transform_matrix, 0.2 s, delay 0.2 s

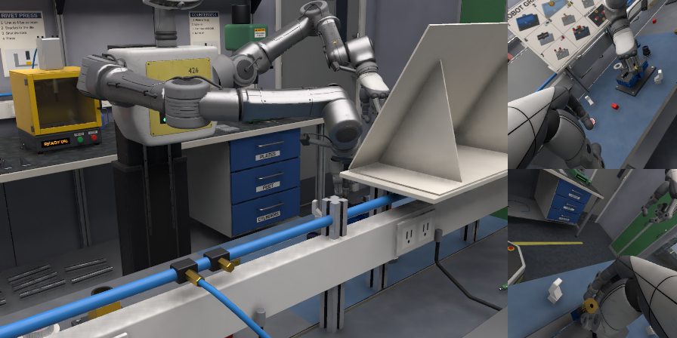R 635 145 86, 0 0 -100, -56 83 0, 18, tips 16 33 134, 26 67 136, 6 68 135, -11 43 71. L 501 419 213, 0 0 -100, -94 34 0, 12, tips 16 -31 122, 18 -71 123, 7 -47 80, -11 -43 71. Camera 1452 -762 501, -76 59 -27, 62 79 -2
right matrix: -0.830 -0.558 0.000 0.635 -0.558 0.830 -0.002 0.145 0.001 -0.002 -1.000 0.086; gripper: 0.018; thumb: 0.016 0.033 0.134; index: 0.026 0.067 0.136; middle: 0.006 0.068 0.135; ring: -0.011 0.043 0.071
left matrix: -0.344 -0.939 0.002 0.501 -0.939 0.344 -0.001 0.419 0.000 -0.002 -1.000 0.213; gripper: 0.012; thumb: 0.016 -0.031 0.122; index: 0.018 -0.071 0.123; middle: 0.007 -0.047 0.080; ring: -0.011 -0.043 0.071

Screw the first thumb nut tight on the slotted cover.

right matrix: -1.000 0.009 0.002 0.635 0.009 1.000 -0.005 0.144 -0.002 -0.005 -1.000 0.086; gripper: 0.001; thumb: 0.017 0.049 0.130; index: 0.024 0.058 0.133; middle: 0.007 0.062 0.133; ring: -0.011 0.043 0.066
left matrix: -0.344 -0.939 0.002 0.501 -0.939 0.344 0.000 0.418 0.000 -0.002 -1.000 0.213; middle: 0.006 -0.047 0.080; ring: -0.011 -0.043 0.070
